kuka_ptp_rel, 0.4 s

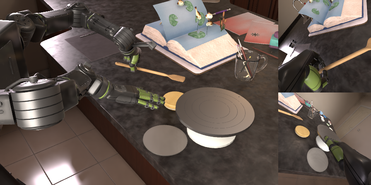R joints 106 10 -112 111 -137 61 -83, 458 99 122, 20 10 -97, 87 43 22, 29, tips 56 103 75, 26 141 100, 5 154 102, -18 145 97, -39 120 89. L joints 58 72 -63 114 49 -112 122, 398 451 68, -1 1 -100, -2 -100 -1, 0, tips 17 -36 105, 19 -56 107, 7 -45 62, -10 -43 56, -22 -41 51. Torso joints 474. Camera 644 -732 794, -16 81 -57, 98 18 -1

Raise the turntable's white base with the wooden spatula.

R: PTP_REL {A1 -3.68, A2 -1.65, A3 -3.32, A4 -2.16, A5 -5.12, A6 -1.07, A7 2.87}
R: GRIP(27.0)
R: SET_thumb({thumb_x 0.1, thumb_y 0.6, thumb_z -1.0})
R: SET_middle({middle_x 0.1, middle_y -0.8, middle_z 0.4})
L: PTP_REL {A1 5.25, A2 -0.62, A3 -3.65, A4 2.76, A5 -4.50, A6 0.33, A7 -11.94}
